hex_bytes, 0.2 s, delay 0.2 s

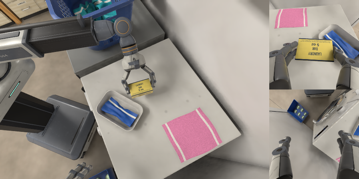R -214 484 -139, 0 100 0, 33 0 95, 126, tips 0 -75 146, 12 74 147, -12 74 147. L -15 557 228, 22 72 -66, -96 3 -28, 90, tips 0 56 146, 12 -51 147, -12 -51 147. Camera 1508, -7 93 36, 100 7 0

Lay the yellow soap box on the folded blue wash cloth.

8008008008008008000008008008008008008008008008008BE95C9035F181FA0F679800800800800800800800800800
